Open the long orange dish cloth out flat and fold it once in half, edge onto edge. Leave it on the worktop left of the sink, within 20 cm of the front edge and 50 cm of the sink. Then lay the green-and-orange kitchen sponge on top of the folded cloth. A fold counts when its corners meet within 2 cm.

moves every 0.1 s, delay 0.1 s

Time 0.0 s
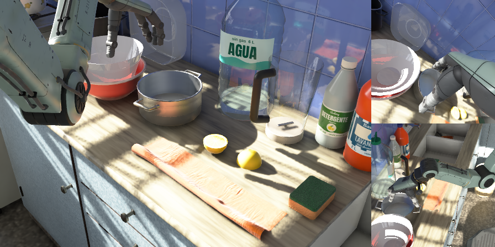C534 R464609509500600500572500570115t519487648i527625649m505626650r484626645e441591409

hold
Rm500498500
Ri497500500m500477498r500488501
Ri495500500m501448482r500451492
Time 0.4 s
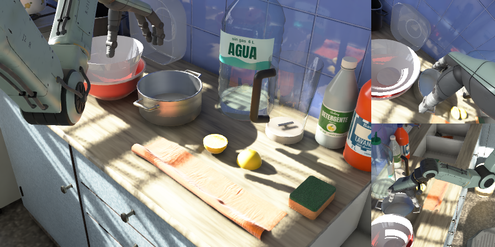C534 R464609509500600500572500570115t519487648i527625649m505625650r484626645e441591409

Ri493500499m502437455r502431465
Rm502456451r503443438
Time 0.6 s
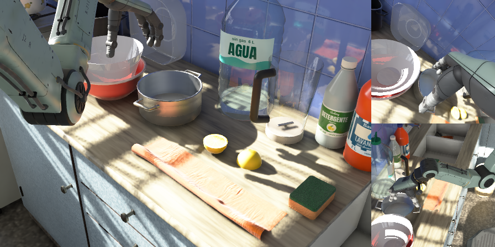C534 R464609509500600500572500570104t519487648i524625649m505596645r484604646e441591409

Rm502482467r504475447
Rm501496487
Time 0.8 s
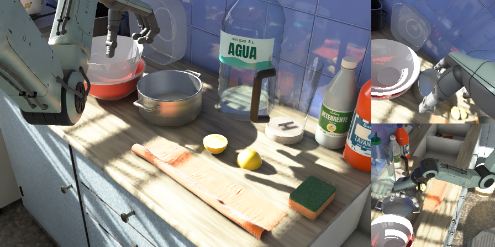C534 R464609509500600500572500570083t519487647i520622650m507557607r486553608e441591409

Rm500499493r500500492
Rm500500494
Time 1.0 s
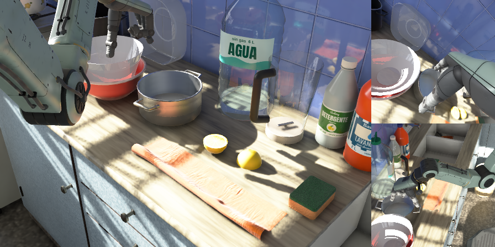C534 R464609509500600500572500570080t520487647i520621650m508552595r487548582e441591409

hold
Re500498498
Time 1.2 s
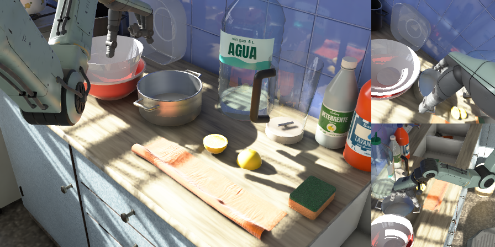C534 R464609509500600500572500570080t520487647i520621650m508552591r487548580e441591409

R500501500e500495497
Re500492496
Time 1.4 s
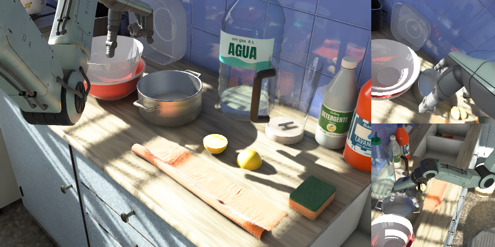C534 R464609509500600500572500570080t520487647i520621650m508553590r487548580e441591408

Re500491495
Re500489494
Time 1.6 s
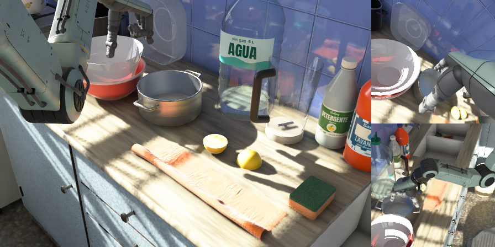C534 R464609509500600500572500570080t520487647i520621650m508553590r487548580e441589408

Re500487493
Re500485493
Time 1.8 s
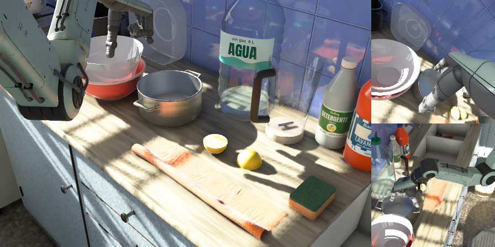C534 R464609509500600500572500570080t520487647i520621650m508553590r487548580e441587406

Re500484493
Re500484493
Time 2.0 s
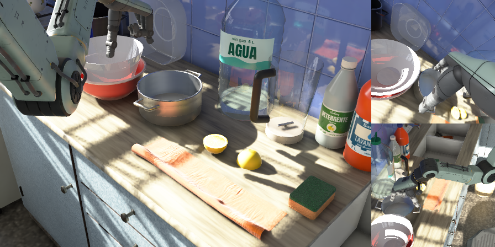C534 R464609509500600500572500570080t520487647i520621650m508553590r487548580e441584405

Re500484493
Re500484494
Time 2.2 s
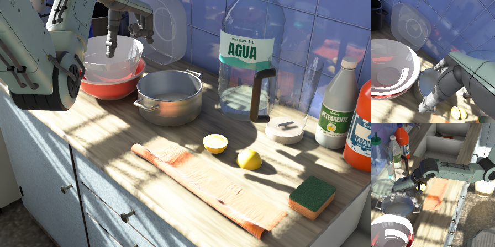C534 R464609509500600500572500570080t520487647i520621650m508553590r487548580e441580404

Re500484494
Re500486495
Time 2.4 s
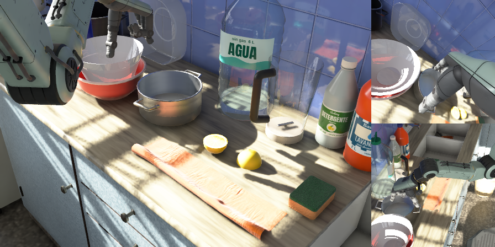C534 R464609509500600500572500570080t520487647i520621650m508553590r487548580e441576402

R500499500e500488496
Re500490497
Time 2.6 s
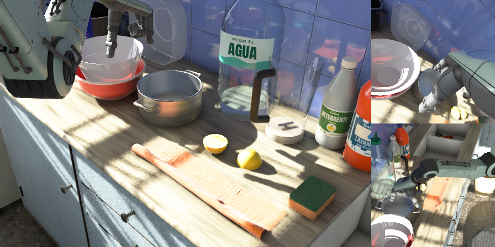C534 R464609509500600500572500570080t520487647i520621650m508553590r487548580e440573401

Re500492498
hold
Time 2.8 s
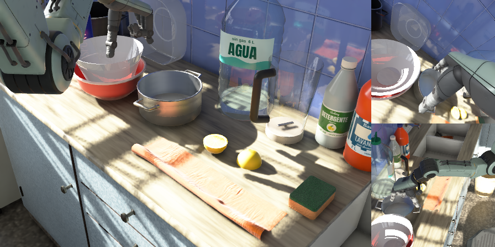C534 R464609509500600500572500570080t520487647i520621650m508553590r487548580e440571401

hold
hold
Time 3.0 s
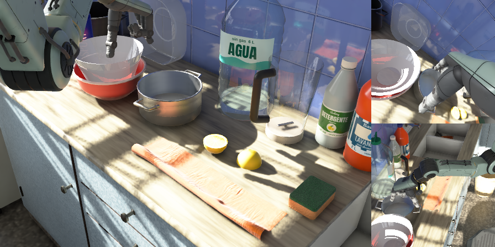C534 R464609509500600500572500570080t520487647i520621650m508553590r487548580e440570401

hold
hold
R506502487500499500500
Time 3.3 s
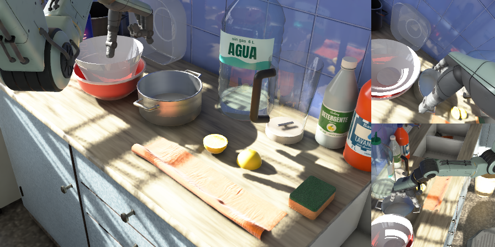C534 R464609509500600500572500570080t520487647i520621650m508553590r487548580e440570401

R513506473500498500500
R519509462500497501500
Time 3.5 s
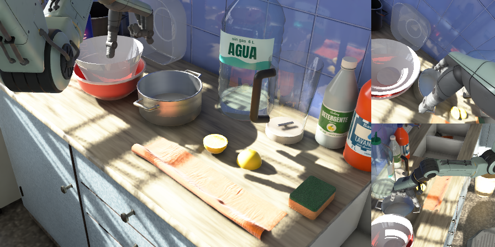C534 R465609507500600500571500570080t520487647i520621650m508553590r487548580e441571399

R522510457499496501500
R523511454499496500500
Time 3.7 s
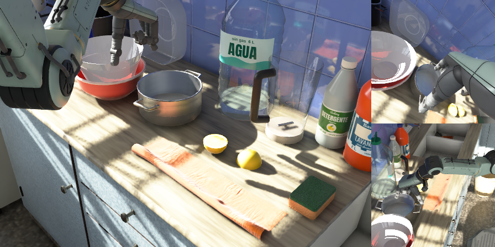C534 R469611499500600500570500572080t520487647i520621650m508553590r487548580e442575391

R522511455499496500500
R522512455499497500500
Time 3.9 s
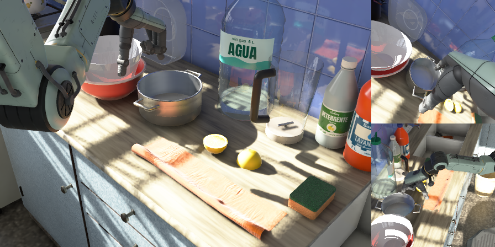C534 R474614489499600500567501574080t520487647i520621650m508553590r487548580e443578382

R522511455499497500500
R522511454499496501500
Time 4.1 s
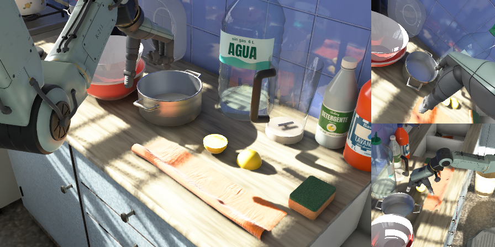C534 R479616479499600499565501576080t520487647i520621650m508553590r487548580e443581373

R523511455499496501500
R523512455499497500500
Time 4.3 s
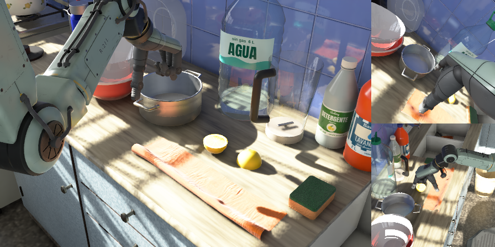C534 R484619469499600499563502578080t520487647i520621650m508553590r487548580e442583364

R522512455499497500500
R522512455499496500500
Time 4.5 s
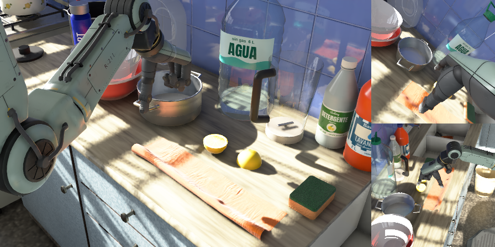C534 R489621458498600498561502579080t520487647i520621650m508553590r487548580e441583356

R522511455499496500500
R522512455499495500500
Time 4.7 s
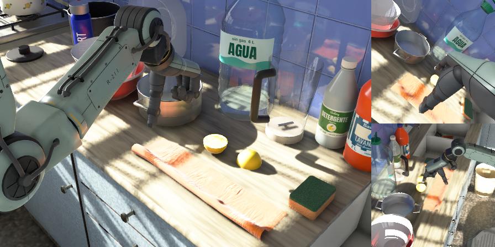C534 R494624448498600498558503581080t520487647i520621650m508553590r487548580e438584350

R521514457499494500500
R519518462499496500500
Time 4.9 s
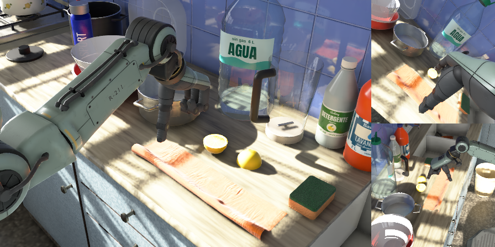C534 R498626438498600498555503583080t520487647i520621650m508553590r487548580e435584346

R516524468
R512531476
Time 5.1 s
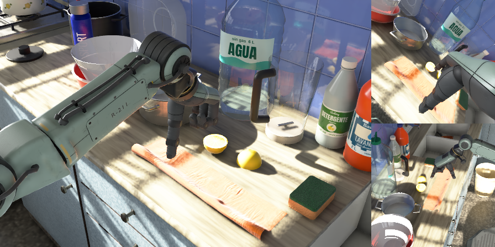C534 R503630430498600497552503585080t520487647i520621650m508553590r487548580e432583343

R508535483
R504533491
